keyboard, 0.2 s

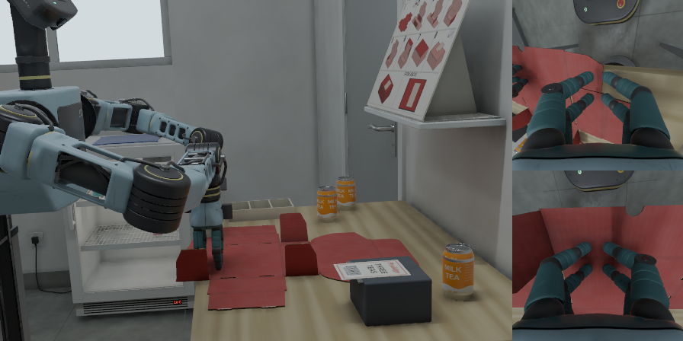R -117 415 1213, 0 100 -1, 1 1 100, 15, tips 19 -16 131, 19 15 130, -19 15 130, -19 -16 131. L -139 404 1442, 0 93 -38, 0 38 93, 10, tips 19 13 131, 19 -13 131, -19 -13 131, -19 13 131. Base. Camera 433, -1 18 98, 100 5 0

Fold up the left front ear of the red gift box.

R> z3 L> d1 f1 s1
